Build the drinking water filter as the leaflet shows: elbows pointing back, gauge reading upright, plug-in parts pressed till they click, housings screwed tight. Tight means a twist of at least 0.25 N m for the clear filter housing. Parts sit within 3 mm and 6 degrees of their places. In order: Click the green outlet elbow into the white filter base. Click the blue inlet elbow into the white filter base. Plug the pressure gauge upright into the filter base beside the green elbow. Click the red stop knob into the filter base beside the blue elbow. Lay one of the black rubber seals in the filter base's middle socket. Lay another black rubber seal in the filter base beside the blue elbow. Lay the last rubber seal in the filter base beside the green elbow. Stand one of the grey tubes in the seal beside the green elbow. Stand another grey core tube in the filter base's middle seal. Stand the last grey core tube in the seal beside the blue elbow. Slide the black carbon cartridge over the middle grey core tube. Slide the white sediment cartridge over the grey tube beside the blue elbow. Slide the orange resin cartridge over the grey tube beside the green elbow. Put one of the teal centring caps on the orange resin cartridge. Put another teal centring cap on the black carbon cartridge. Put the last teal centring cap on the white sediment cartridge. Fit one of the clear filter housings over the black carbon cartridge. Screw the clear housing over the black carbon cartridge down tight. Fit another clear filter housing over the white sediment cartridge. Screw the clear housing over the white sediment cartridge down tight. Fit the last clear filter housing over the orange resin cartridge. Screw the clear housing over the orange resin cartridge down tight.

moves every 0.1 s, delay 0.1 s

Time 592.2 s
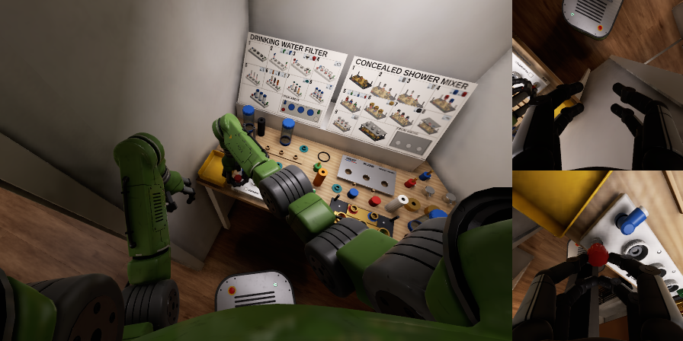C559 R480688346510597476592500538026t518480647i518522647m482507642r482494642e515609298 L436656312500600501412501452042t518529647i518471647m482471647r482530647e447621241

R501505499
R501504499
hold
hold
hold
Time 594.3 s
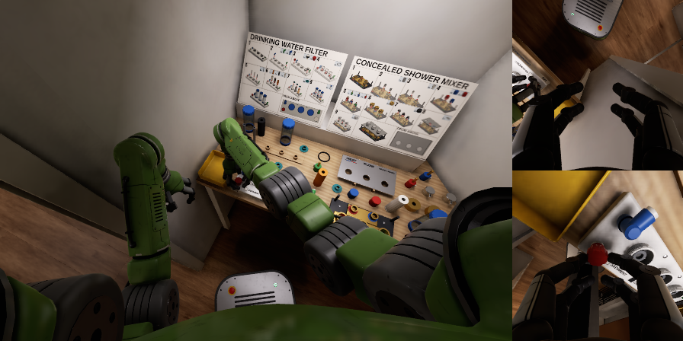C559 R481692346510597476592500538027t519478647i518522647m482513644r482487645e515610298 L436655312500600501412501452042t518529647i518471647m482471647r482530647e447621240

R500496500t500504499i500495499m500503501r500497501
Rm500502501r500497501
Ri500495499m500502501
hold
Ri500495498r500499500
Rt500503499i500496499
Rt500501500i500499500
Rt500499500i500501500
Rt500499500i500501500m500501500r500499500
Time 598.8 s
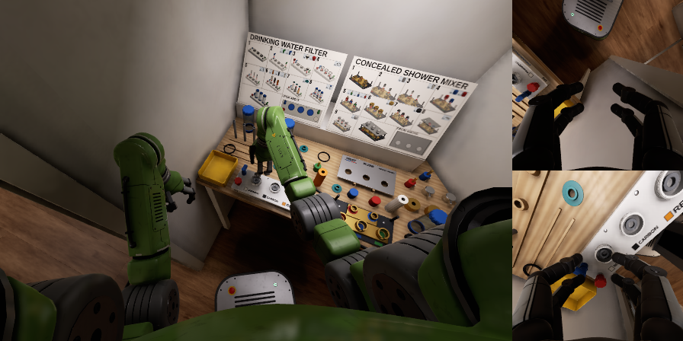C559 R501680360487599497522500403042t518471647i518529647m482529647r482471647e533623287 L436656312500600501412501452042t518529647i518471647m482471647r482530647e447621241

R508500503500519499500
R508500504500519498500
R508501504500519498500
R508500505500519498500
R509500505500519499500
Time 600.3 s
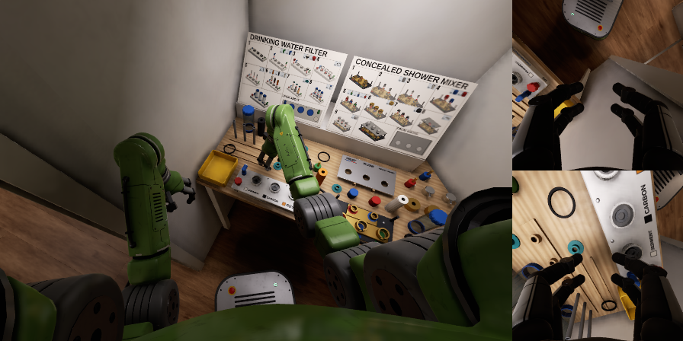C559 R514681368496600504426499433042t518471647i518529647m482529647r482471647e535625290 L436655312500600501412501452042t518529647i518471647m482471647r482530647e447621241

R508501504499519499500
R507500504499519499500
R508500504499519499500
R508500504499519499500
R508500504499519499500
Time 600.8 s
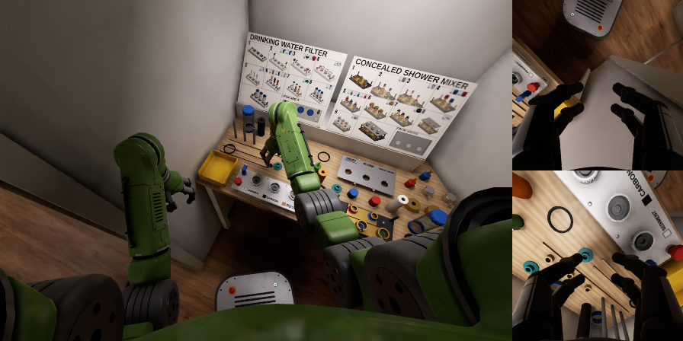C559 R519682370499600502407500463042t518471647i518529647m482529647r482471647e536624293 L436655312500600501412501452042t518529647i518471647m482471647r482530647e447621241

R508500503499519500500
R508500504499519500500
R508500504499518500500
R507499503499515500500
R506499501499511500500
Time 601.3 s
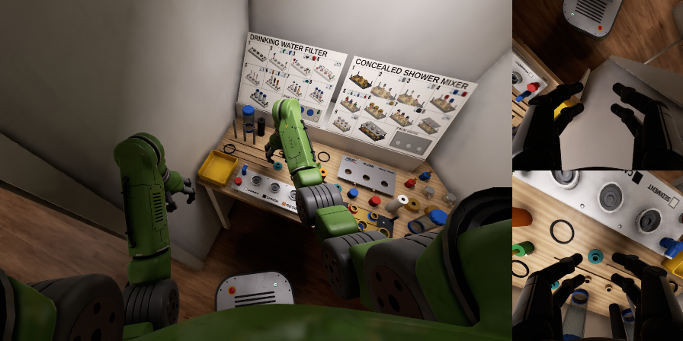C559 R523682372500600500400500497042t518471647i518529647m482529647r482471647e537623297 L436655312500600501412501452042t518529647i518471647m482471647r482530647e447621241

hold
hold
hold
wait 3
R499499499
hold
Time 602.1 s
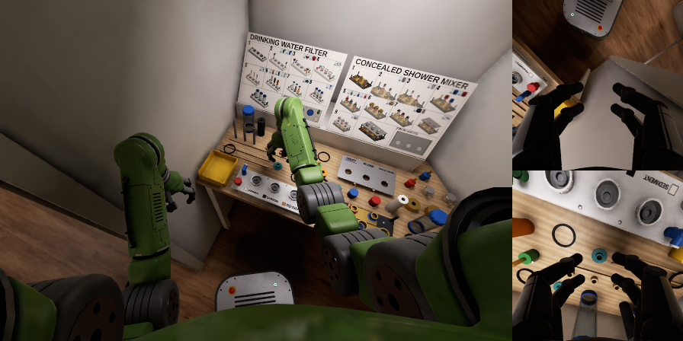C559 R524682373500600499400500504042t518471647i518529647m482529647r482471647e537623297 L436655312500600501412501452042t518529647i518471647m482471647r482530647e447621241

hold
hold
B503500496
B511499484
B523497468
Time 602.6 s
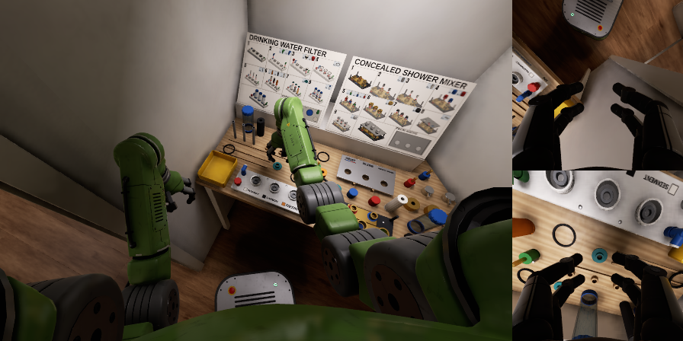C559 R523681373500600500400500504042t518471647i518529647m482529647r482471647e537623299 L436655313500600501412501452042t518529647i518471647m482471647r482530647e447621242

R501502503500501500500 B534495453
B542494442
B546493435
B547493433
R502499498 B544494438
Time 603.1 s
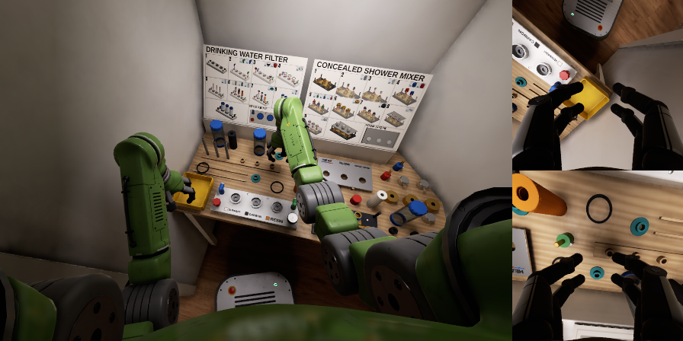C559 R524682372500600499400500505042t518471647i518529647m482529647r482471647e537623296 L436656312501600500412501452042t518529647i518471647m482471647r482530647e448621240

B537495447
B527496461
B515498477
hold
hold
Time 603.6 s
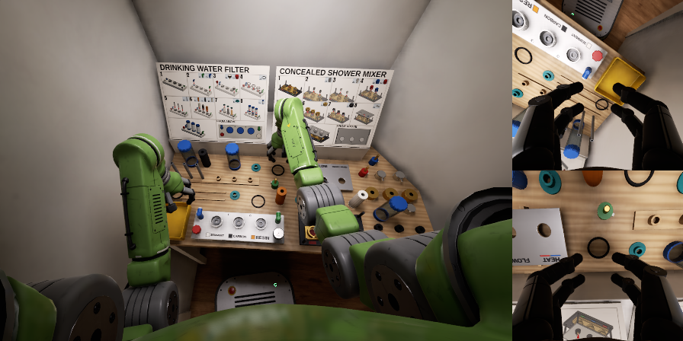C560 R523682371500600499400500505042t518471647i518529647m482529647r482471647e536623294 L436655310500600500412500452042t518529647i518471647m482471647r482530647e446620238

hold
hold
hold
hold
hold
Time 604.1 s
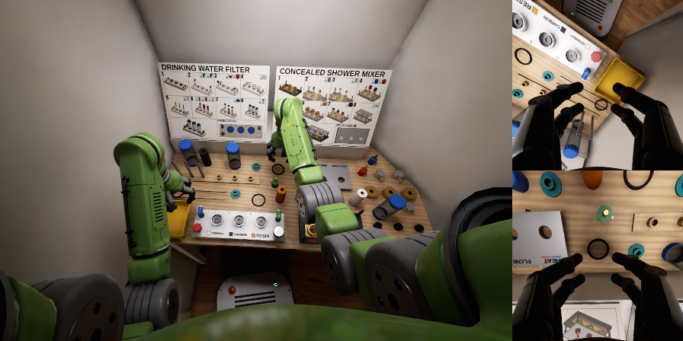C559 R523682373500600500400500505042t518471647i518529647m482529647r482471647e537623297 L436656312500600501412501452042t518529647i518471647m482471647r482530647e447621241

hold
hold
hold
Rr500499500
Rt500494502i500506502m500506502r500494502
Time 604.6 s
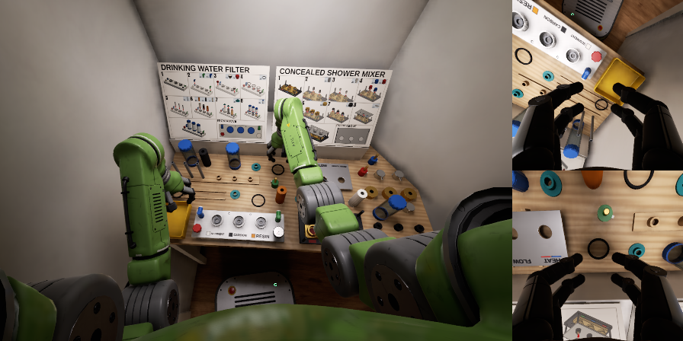C559 R523682373500600500400500505042t518471647i518529647m482529647r482471647e537623297 L436655312500600501412501452042t518529647i518471647m482471647r482530647e447621241

Rt500481504i500519504m500519504r500480504
Rt500468502i500532502m500532502r500468502
Rt500464498i500535498m500535498r500465498
Ri500527496m500527496r500473496
Rt500488497r500485497
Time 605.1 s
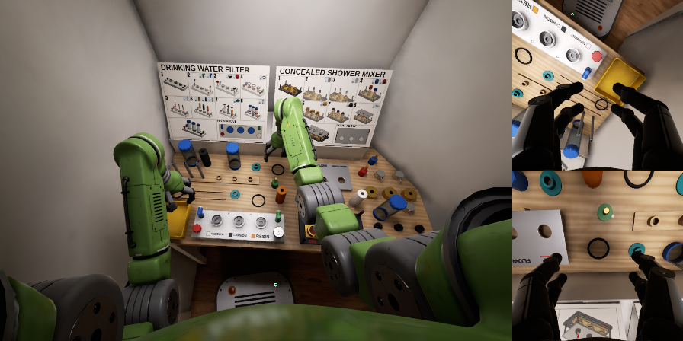C559 R523682373500600500400500505122t519430648i518568648m482568648r482432648e537623297 L436655312500600501412501452042t518529647i518471647m482471647r482530647e447621240

Rt500495498
hold
Rt500499500
R500500499t500505500i500498500m500498500r500503500
R499503498t500512500i500492500m500492500r500508500
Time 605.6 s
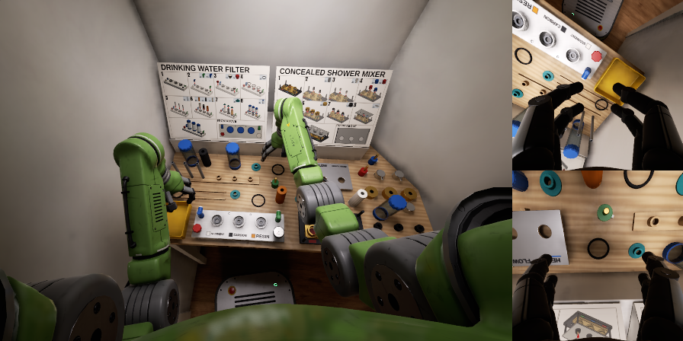C559 R523682373500600500400500505126t519427647i518573647m482573647r482427647e537623297 L436656312500600501412501452042t518529647i518471647m482471647r482530647e447621241

R497508498501499500500t500512500i500489500m500489500r500511500
R498519499t500509499i500490499m500490499r500510499
R499530499t500506499i500490499m500490499r500510499
R500534499t500505500i500489500m500489500r500511500
R500533499t500505500i500488500m500488500r500512500
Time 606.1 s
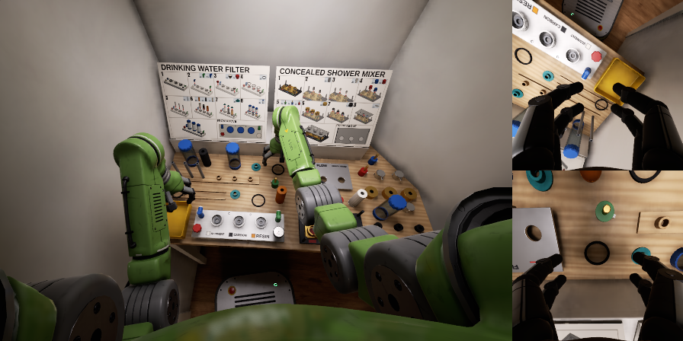C559 R522694373500600500400500504098t519442646i518556647m482556647r482444647e536625297 L436655312500600501412501452042t518529647i518471647m482471647r482530647e447621241

R501526498t500506500i500488500m500488500r500512500
R501517498t500507500i500488495m500488495r500512495
R501507498t500508500i500488490m500488490r500512490
R501502498t500508499i500494493m500494493r500506493
Rt500509495i500496493m500496493r500504493
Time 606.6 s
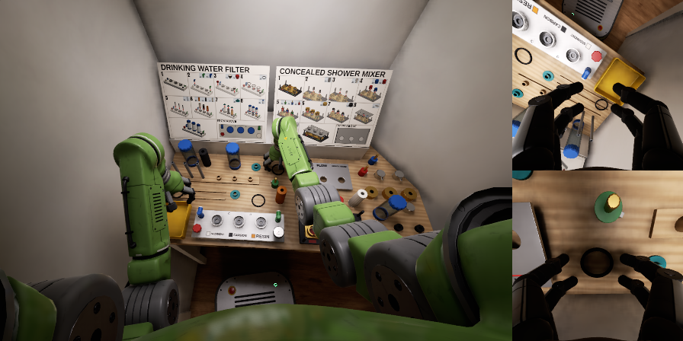C559 R523702372500600500400500504068t518454646i518537639m482537639r482463639e536626297 L436655312500600501412501452042t518529647i518471647m482471647r482530647e447621241

Rt500509492i500497495m500497495r500503495
hold
Rt500505494
Rt500504494
Rt500500501i500498499m500498499r500502499
Rt500498502i500500499m500500499r500500499
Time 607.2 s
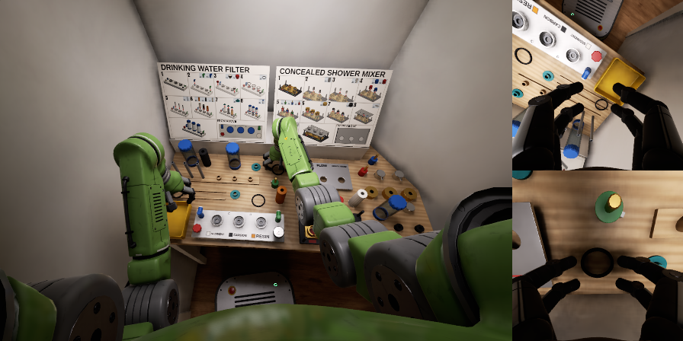C559 R523702372500600500400500504053t518466635i518534634m482534634r482466634e536626297 L436655312500600501412501452042t518529647i518471647m482471647r482530647e447621241

R500503500t500501499i500499500r500501500
R501508501499500501500t500502496i500501500m500501500r500499500
R501511501
R501513500500500500500
R500511499
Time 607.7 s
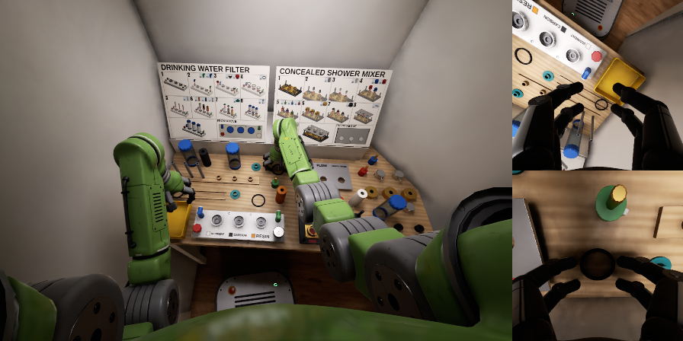C559 R523706373499600499400499504052t518466634i518534633m482534633r482466633e536625299 L436655312500600501412501452042t518529647i518471647m482471647r482530647e447621241

R499508499
hold
hold
R501500499
hold
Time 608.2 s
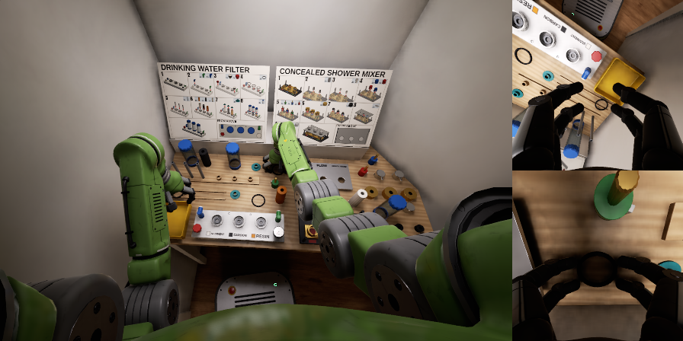C559 R523709373500600500400500504052t518466633i518534633m482534633r482466633e536625300 L436655312500600501412501452042t518529647i518471647m482471647r482530647e447621241

hold
Rt500501499i500497498m500498498r500502498
Rt500508498i500492498m500492498r500508498
Rt500501500i500499500m500499500r500501500 L500499500
Rt500501499i500497499m500497499r500503499 L496499504500499500500
Rt500501500i500497499m500497499r500503499 L491500510500498500500
Rt500502499i500496498e500500501 L483500521500496500500e495493523
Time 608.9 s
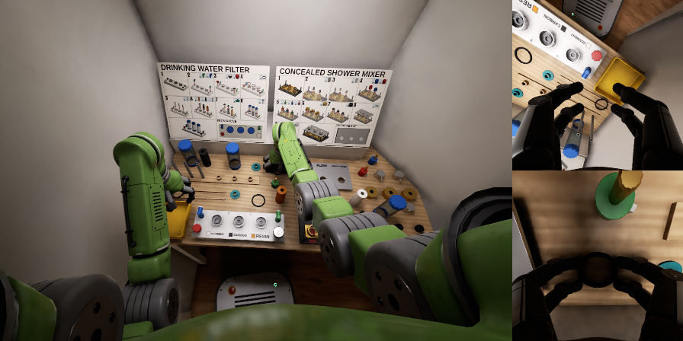C559 R523709373500600500400500504045t518469632i518530631m482530631r482470631e536625300 L434655313500600501413501451042t518529647i518471647m482471647r482530647e446621243

Rt500504498i500495498m500495498r500505498 L476499532500494500500e491489533
R500496499e500499502 L472498537501493500500e489485536
R500492499e500500500 L472498536501494501500e488487535
R500488499 L478499528501495501500e489493529
R500485498 L485499518501496500500
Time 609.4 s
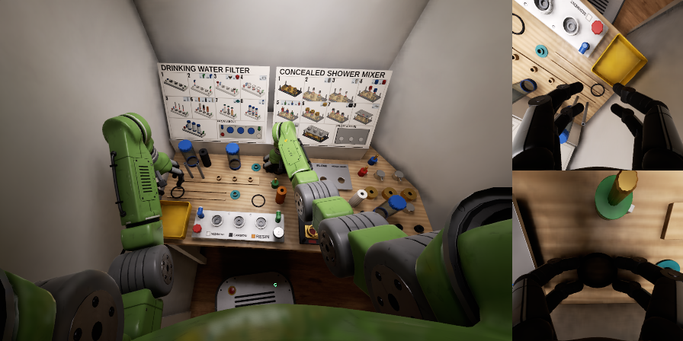C559 R523708373500600500400500504043t518470631i518529631m482528631r482471631e536626298 L422656330500600499418500443042t518529647i518471647m482471647r482530647e441615260

R501476498 L492498508
R502466497
R497462492500497500500 L501499498501500501500
R491464485499493500500
R483473475499487500500
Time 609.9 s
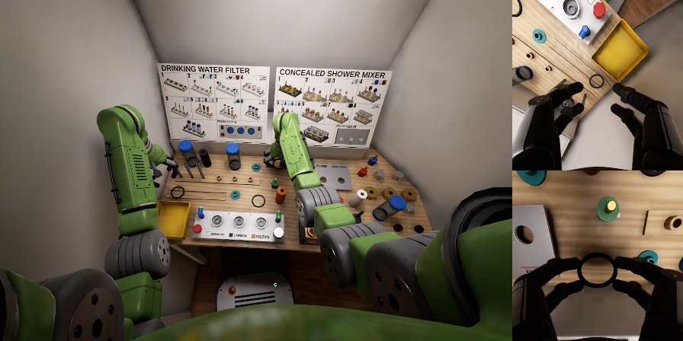C559 R522693371500600501400500501043t519470631i518529631m482528631r482471631e537627294 L419656334501600500420501440042t518529647i518471647m482471647r482530647e440615262

R477482466499483500500
R474491461499481500500
R474495461499481500500
R475498462499481500500
R475499463499481500500
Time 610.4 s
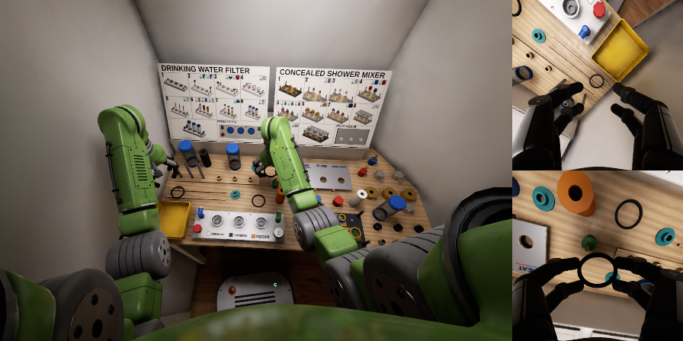C559 R510686353500600500405500470042t519470631i518528631m482529631r482472630e535632279 L419656334500600500420501440042t518529647i518471647m482471647r482530647e440615263

R475499463499480500500
R476498462499480500500
R477498461499481500500
R477498461499482500500
R477499463499481500500
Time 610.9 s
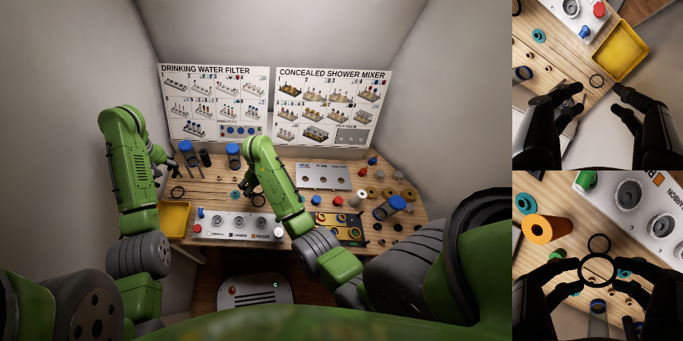C559 R497685334500600500421500439042t519470631i518528631m482529631r482472630e535634266 L419656334500600500420501440042t518529647i518471647m482471647r482530647e440615263

R477501464499481501500
R477504464500481501500
R478507464500482500500
R481514468499484500500
R485521474499487501500
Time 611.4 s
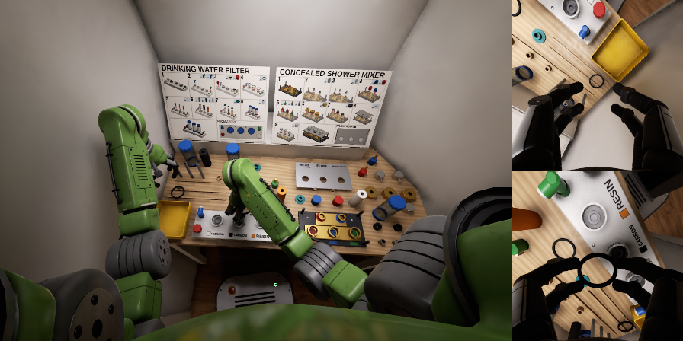C559 R485687315501600500446501416043t519470631i518529631m482528631r482472630e536636258 L419656334500600501420501440042t518529647i518471647m482471647r482530647e440615263

R492522484499493501500
R497518493
R500510498
hold
hold
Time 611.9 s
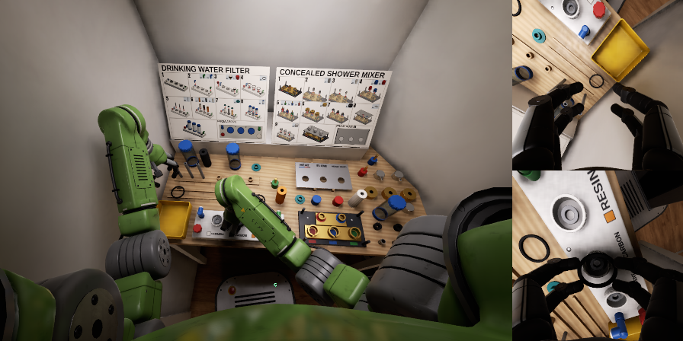C559 R482696309500600499454499411043t519470631i518529631m482528631r482472630e537638257 L419656334500600501420501440042t518529647i518471647m482471647r482530647e440615263

hold
hold
hold
R501500500500499500500
L502500500
R501500500m500495497
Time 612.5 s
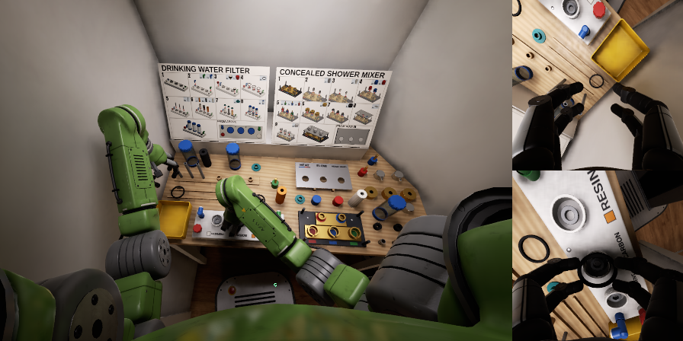C559 R482696310500600499454499411043t519470631i518529631m482528631r482471631e537638257 L419656334500600501420501440042t518529647i518471647m482471647r482530647e440615263

hold
hold
R501502499
R500505499
R500506499
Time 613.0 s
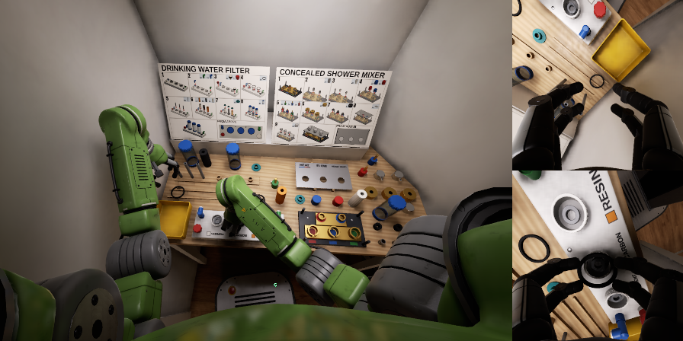C559 R482697310500600499454499411043t519470631i518529631m482528630r482471631e537638257 L419656334500600501420501440042t518529647i518471647m482471647r482530647e440615263

R500506499
R501506499
R501505500
hold
R500500499
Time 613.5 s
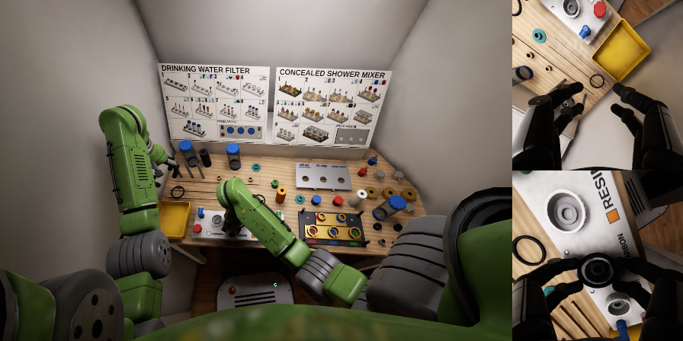C559 R482700310500600499455499411043t519470631i518529631m482528630r482471631e537639257 L419656334500600501420501440042t518529647i518471647m482471647r482530647e440615263

hold
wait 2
R501502499
R501506499
R501507499
R501506499
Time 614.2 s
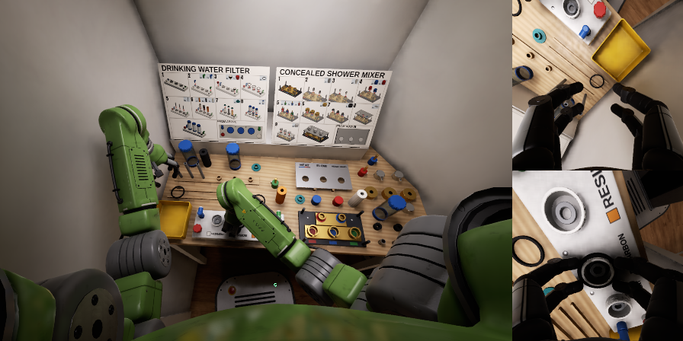C559 R482702310500600499454499411043t519470631i518529631m482528630r482471631e537639257 L419656334500600501420501440042t518529647i518471647m482471647r482530647e440615263

R501504499
hold
hold
Li500499500
Lt500506502i500493502m500494502r500506502
Lt500521503i500479503m500479503r500521503
